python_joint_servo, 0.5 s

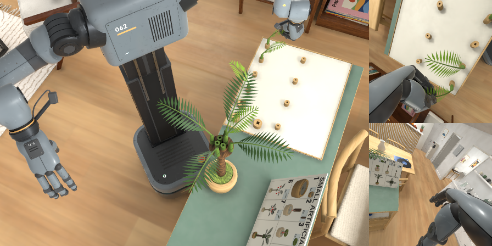R joints -7 73 41 120 -101 92 -163, 424 -360 556, 0 0 -100, 100 0 0, 96, tips 17 -13 122, 29 106 123, 6 107 125, -18 107 121. L joints -24 111 -62 112 60 -22 49, 48 592 151, -76 -3 -64, -60 -35 72, 0, tips 17 -39 123, 24 -53 125, 6 -51 124, -13 -49 121. Torso joints 936. Base. Camera 867 -141 1417, -43 12 -89, 42 90 -8
right.servo_j([-0.124, 1.277, 0.721, 2.094, -1.762, 1.613, -2.850])
right.gripper.move(0.096)
right.move_thumb(0.017, -0.013, 0.122)
right.move_index(0.029, 0.106, 0.123)
right.move_middle(0.006, 0.107, 0.125)
right.move_ring(-0.018, 0.107, 0.121)
left.servo_j([-0.410, 1.942, -1.082, 1.955, 1.041, -0.382, 0.864])
left.gripper.move(0.000)
left.move_thumb(0.017, -0.039, 0.123)
left.move_index(0.024, -0.053, 0.125)
left.move_middle(0.006, -0.051, 0.124)
left.move_ring(-0.013, -0.049, 0.121)
torso.move(0.936)
base.move(0.000, 0.000, 0.000)

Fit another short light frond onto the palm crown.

left.servo_j([-0.413, 1.987, -1.086, 1.983, 1.065, -0.366, 0.856])
left.move_thumb(0.021, -0.068, 0.109)
left.move_index(0.022, -0.035, 0.116)
left.move_middle(0.006, -0.043, 0.120)
left.move_ring(-0.013, -0.044, 0.119)
